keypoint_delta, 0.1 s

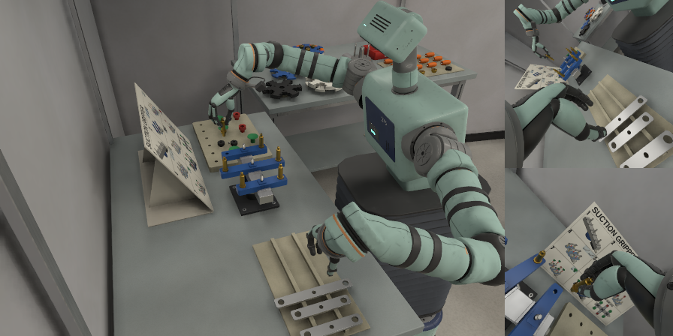R -101 549 990, 0 100 0, -95 0 -30, 6, tips 11 30 104, 19 49 105, 3 48 104. L 124 607 521, 0 100 0, 30 0 -95, 44, tips 13 -11 105, 17 -67 106, 3 -68 105. Base. Camera 750, -2 58 81, 100 3 0

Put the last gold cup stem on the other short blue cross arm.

R504519491494499497505499500t501505499i499495499m500499499 L500500501501499495498499503t500500500i500500500 B500500500
